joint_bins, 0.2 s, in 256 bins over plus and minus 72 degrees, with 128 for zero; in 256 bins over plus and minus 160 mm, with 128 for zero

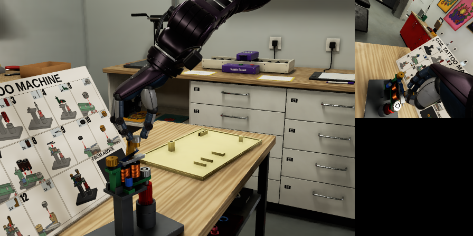R joints 72 11 -96 73 40 -62 74, 596 36 198, -1 -1 -100, 100 5 -1, 12, tips 13 26 104, 20 49 105, 5 50 105, -8 34 48, -18 33 44. Torso joints 889. Base. Camera 551 677 402, -4 -96 -27, -100 4 0

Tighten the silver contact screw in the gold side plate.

131 133 123 126 148 154 88 89 128 123 128 128 135 128 128 134 128 128 128 129 128 128 130 130 128 128 128
